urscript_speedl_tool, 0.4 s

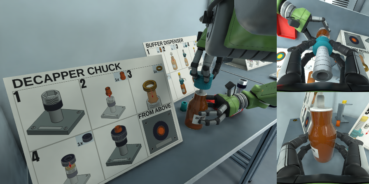R 229 338 504, -97 20 -14, -14 0 99, 61, tips 19 -39 147, 18 38 146, -18 38 146, -18 -39 146. L 227 197 505, 0 100 1, -71 0 -70, 32, tips 19 23 146, 18 -25 146, -18 -25 146, -18 23 145. Base. Camera 402, 1 46 89, 100 -3 0

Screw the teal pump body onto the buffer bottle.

speedl(in_tool([0.000, 0.000, 0.000, 0.00, 0.00, 0.00]), a=5) # right
rq_move(161) # right
set_thumb([0.000, 0.000, 0.000]) # right
set_index([0.000, 0.000, 0.000]) # right
set_middle([0.000, 0.000, 0.000]) # right
set_ring([0.000, 0.000, 0.000]) # right
speedl(in_tool([0.003, 0.007, 0.017, 0.00, 0.00, 0.00]), a=5) # left
rq_move(221) # left
set_thumb([0.000, 0.000, 0.000]) # left
set_index([0.000, 0.000, 0.000]) # left
set_middle([0.000, 0.000, 0.000]) # left
set_ring([0.000, 0.000, 0.000]) # left
set_base([0.000, 0.000, 0.000])
